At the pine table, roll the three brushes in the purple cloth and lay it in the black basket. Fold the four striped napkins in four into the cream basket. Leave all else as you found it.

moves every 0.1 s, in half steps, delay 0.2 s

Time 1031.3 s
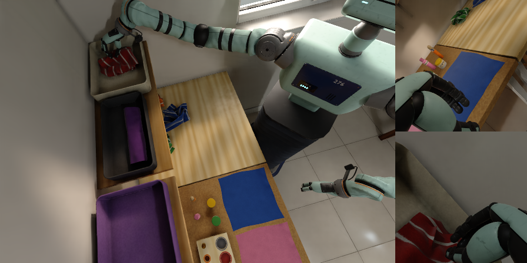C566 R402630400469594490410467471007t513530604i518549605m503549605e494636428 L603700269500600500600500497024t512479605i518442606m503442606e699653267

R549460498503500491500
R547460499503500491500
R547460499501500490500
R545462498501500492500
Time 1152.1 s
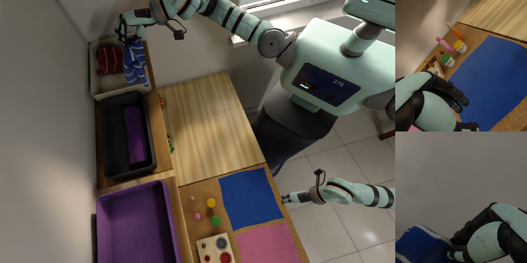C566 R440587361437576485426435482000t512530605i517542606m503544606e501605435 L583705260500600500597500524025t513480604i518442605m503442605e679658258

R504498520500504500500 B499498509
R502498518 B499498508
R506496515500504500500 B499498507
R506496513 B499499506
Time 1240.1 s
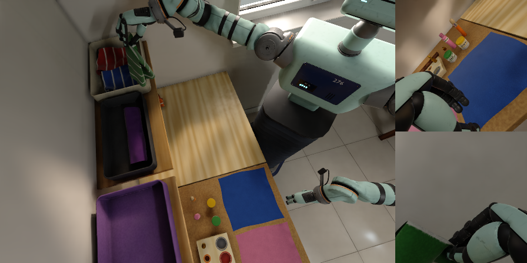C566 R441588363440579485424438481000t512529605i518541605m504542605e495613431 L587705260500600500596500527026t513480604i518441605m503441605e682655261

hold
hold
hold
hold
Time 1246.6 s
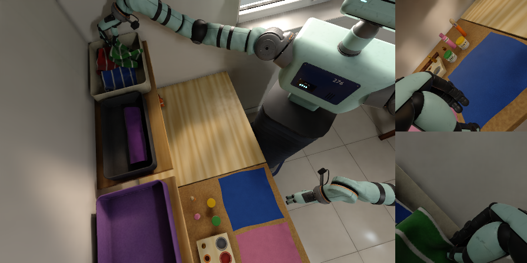C566 R403620403470595492407469478000t512529605i518541605m504542605e492630426 L587705260500600500596500527026t513480604i518441605m503441605e682655261

hold
hold
hold
hold
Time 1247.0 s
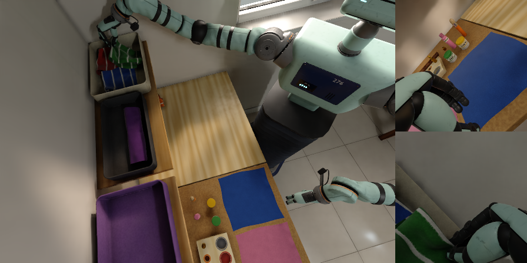C566 R403620403469595493408469478000t512529605i518541605m504542605e492631426 L587705260500600500596500527026t513480604i518441605m503441605e682655261

hold
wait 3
R496504499
R490510499
R488512498499500502500
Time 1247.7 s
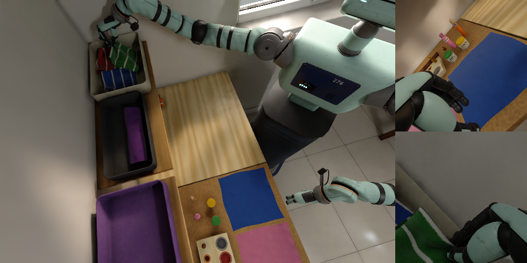C566 R403620403469595493408469478000t512529605i518541605m504542605e492631426 L587705260500600500596500527026t513480604i518441605m503441605e682655261

R488512498
R488512498499500502500
R488510498
R488512498499502502500
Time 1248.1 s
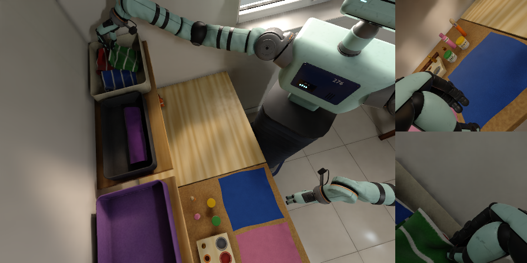C566 R400624402469595493408468478000t512529605i518541605m504542605e491631425 L587705260500600500596500527026t513480604i518441605m503441605e682655261

R490514499499504502500
R490514499500504500500
R488512498
R488512498501502498500
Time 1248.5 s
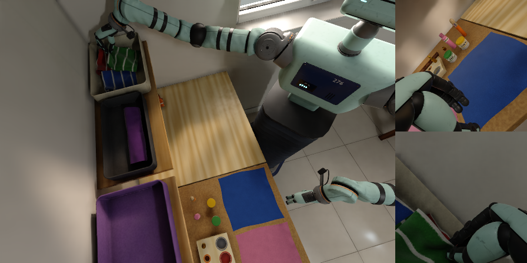C566 R396627402468594493408467480000t512529605i518541605m504542605e491632423 L587705260500600500596500527026t513480604i518441605m503441605e682655261

R491512497501504498500
R496506499
hold
hold
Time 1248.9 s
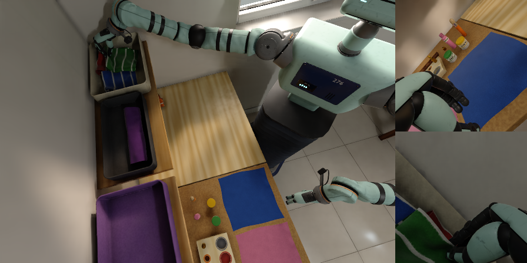C566 R393631401469595494407469481000t512529605i518541605m504542605e490632421 L587705260500600500596500527026t513480604i518441605m503441605e682655261

hold
hold
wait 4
R498500499501500496500
R494506500503500492500
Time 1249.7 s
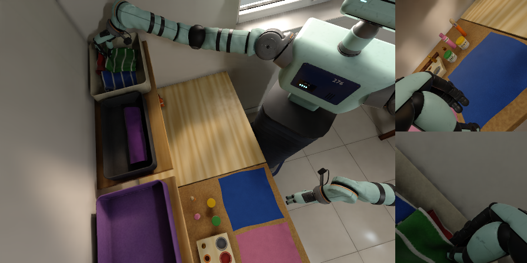C566 R393632401469595494407469482000t512529605i518541605m504542605e489632420 L587705260500600500596500527026t513480604i518441605m503441605e682655261

R494508500501500492500
R496506501501500492500
R500500500
hold
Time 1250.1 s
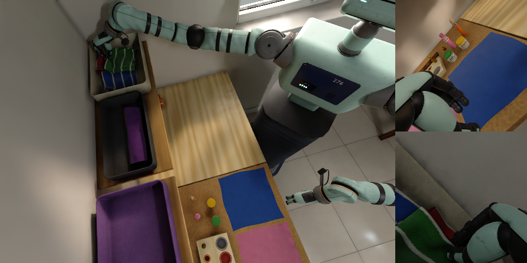C566 R391634401475597494405474482000t512529605i518541605m504542605e488629417 L587705260500600500596500527026t513480604i518441605m503441605e682655261

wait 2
Rt502513496
Rt501508497i499499499m500500499
Rt501500499i500508501m499508500
R504496501t501493499i500513501m500514500
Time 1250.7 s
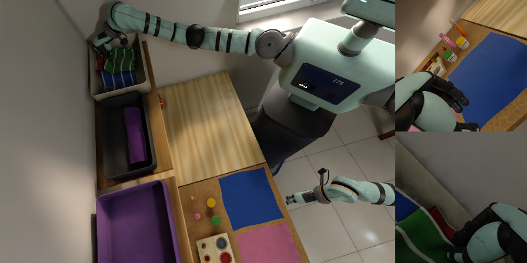C566 R391634401476597495405475481000t512529605i518541605m504542605e488628416 L587705260500600500596500527026t513480604i518441605m503441605e682655261

Rt501492500i500516501
Ri500513499
Rt500497500i500507499m500503500
Ri500502499
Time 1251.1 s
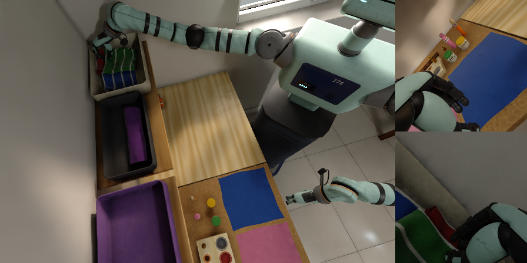C566 R391634401476597495405475481017t513524604i518553606m504555605e488628416 L587705260500600500596500527026t513480604i518441605m503441605e682655261

hold
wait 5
R504484499499500502500
R506472500501500504500
R508468501501500504500
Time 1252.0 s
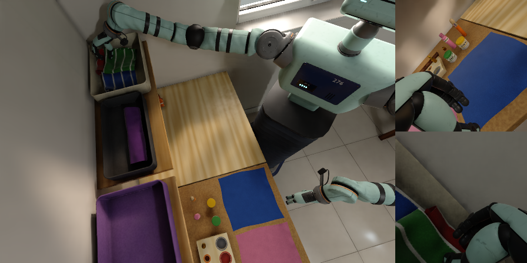C566 R391634401476597495405475481021t513522604i518557605m504557605e488628416 L587705260500600500596500527026t513480604i518441605m503441605e682655261

R508466501499500504500
R514458503499498504500
R520450505499496504500
R523448506499494504500
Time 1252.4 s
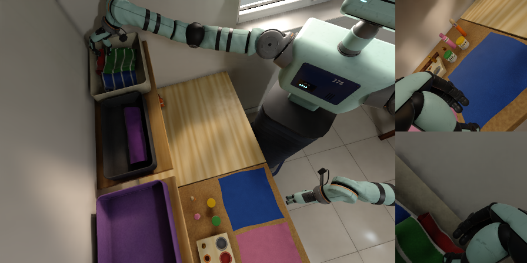C566 R391628401473596495406473481021t513522604i518557605m504557605e488626416 L587705260500600500596500527026t513480604i518441605m503441605e682655261

R527450507
R541456510501494496500
R555464512503494492500
R563468515501494492500
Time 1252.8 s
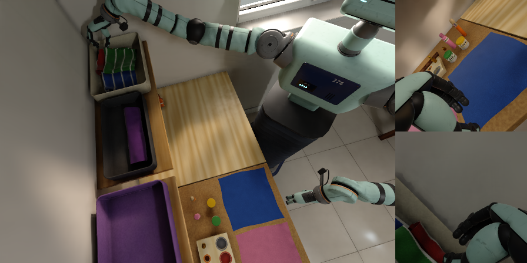C566 R395618402471596493407470479021t513522604i518557605m504557605e489623418 L587705260500600500596500527026t513480604i518441605m503441605e682655261

R564470516501492490500
R564480509503494491500
R563492502503494491500
R562496498502494488500
